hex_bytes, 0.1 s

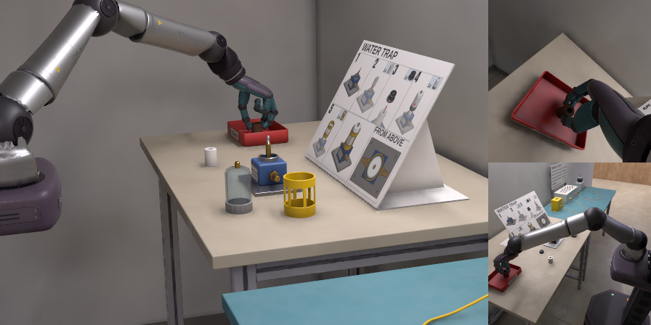R 17 453 2037, 0 100 0, 97 0 25, 20, tips 15 27 124, 24 61 126, 6 64 125, -10 43 56, -22 42 51. Base. Camera 494, -1 26 96, 100 3 0

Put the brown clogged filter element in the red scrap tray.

800800800800800800F327F77D480D802822806802812804800800800800800800800800800
